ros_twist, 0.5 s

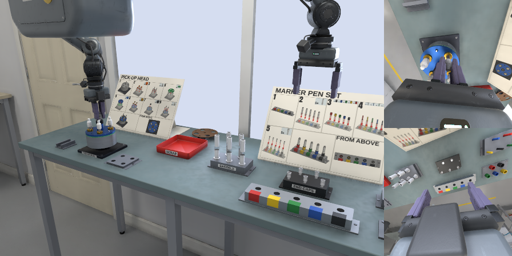R 434 -483 316, 0 0 -100, 0 -100 0, 94. L 274 357 142, 0 0 -100, 98 -18 0, 17. Base. Camera -445 -729 496, 74 59 -32, 62 -79 -2

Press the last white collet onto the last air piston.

right_twist: {linear: {x: 0.000, y: 0.000, z: 0.000}, angular: {x: 0.00, y: 0.00, z: 0.00}}
right_gripper: {position: 0.094}
left_twist: {linear: {x: -0.001, y: -0.001, z: -0.035}, angular: {x: 0.00, y: 0.00, z: 0.00}}
left_gripper: {position: 0.000}
cmd_vel: {linear: {x: 0.000, y: 0.000}, angular: {z: 0.000}}
